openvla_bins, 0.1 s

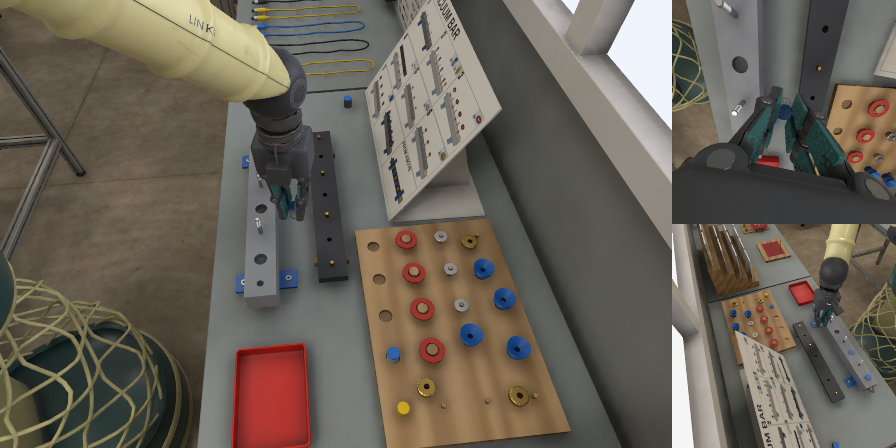R -72 -36 724, 3 60 80, 99 9 -11, 15. Camera 668, -3 -60 -80

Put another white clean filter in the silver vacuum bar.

114 123 135 128 126 126 0
